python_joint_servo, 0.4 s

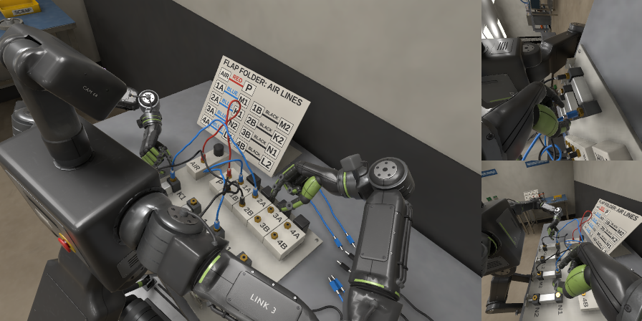R joints 52 89 -35 106 149 -94 -14, 269 -305 303, -60 38 -71, 53 85 0, 13, tips 15 27 124, 15 67 126, 7 43 74, -10 40 66, -22 39 59. L joints 69 61 -88 114 -44 70 24, 295 112 93, 9 -78 -62, 99 11 0, 14, tips 14 -26 124, 15 -68 125, 6 -43 74, -10 -40 66, -21 -39 60. Torso joints 416. Base. Camera -120 -462 826, 58 40 -71, 61 -79 6
right.servo_j([0.906, 1.552, -0.610, 1.850, 2.608, -1.642, -0.242])
right.gripper.move(0.013)
right.move_thumb(0.015, 0.027, 0.124)
right.move_index(0.015, 0.067, 0.126)
right.move_middle(0.007, 0.043, 0.074)
right.move_ring(-0.010, 0.040, 0.066)
right.move_little(-0.022, 0.039, 0.059)
left.servo_j([1.211, 1.071, -1.535, 1.995, -0.763, 1.227, 0.425])
left.gripper.move(0.014)
left.move_thumb(0.014, -0.026, 0.124)
left.move_index(0.015, -0.068, 0.125)
left.move_middle(0.006, -0.043, 0.074)
left.move_ring(-0.010, -0.040, 0.066)
left.move_little(-0.021, -0.039, 0.060)
torso.move(0.416)
base.move(0.000, 0.000, 0.000)

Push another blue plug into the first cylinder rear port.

right.move_ring(-0.010, 0.040, 0.067)
right.move_little(-0.021, 0.039, 0.059)
left.servo_j([1.195, 1.042, -1.544, 1.986, -0.782, 1.200, 0.426])
left.move_thumb(0.015, -0.026, 0.124)
left.move_middle(0.006, -0.044, 0.074)
